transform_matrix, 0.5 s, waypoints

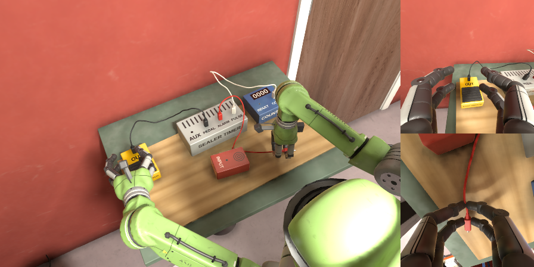R 471 -70 42, 1 0 -100, 89 -46 1, 0, tips 19 -9 143, 18 5 142, -18 12 144, -18 -11 144. L 573 376 210, 94 -13 -32, -14 -99 0, 49, tips 18 33 147, 18 -32 147, -18 -33 147, -18 32 147. Base. Camera 25 379 956, 56 -23 -80, -47 -88 -8
right matrix: 0.462 0.887 0.009 0.471 0.887 -0.462 -0.002 -0.070 0.002 0.008 -1.000 0.042; gripper: 0.000; thumb: 0.019 -0.009 0.143; index: 0.018 0.005 0.142; middle: -0.018 0.012 0.144; ring: -0.018 -0.011 0.144
left matrix: 0.315 -0.138 0.939 0.573 -0.043 -0.990 -0.131 0.376 0.948 0.001 -0.318 0.210; gripper: 0.049; thumb: 0.018 0.033 0.147; index: 0.018 -0.032 0.147; middle: -0.018 -0.033 0.147; ring: -0.018 0.032 0.147
base: 0.000 0.000 0.000

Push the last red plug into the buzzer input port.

right matrix: 0.410 0.865 0.291 0.485 0.727 -0.502 0.469 -0.004 0.551 0.020 -0.834 0.112; thumb: 0.019 0.012 0.132; index: 0.018 -0.021 0.125; middle: -0.018 -0.024 0.122; ring: -0.018 0.024 0.123
left matrix: 0.314 -0.138 0.939 0.572 -0.043 -0.990 -0.131 0.376 0.948 0.001 -0.317 0.210; gripper: 0.050; index: 0.018 -0.033 0.147; ring: -0.018 0.033 0.147
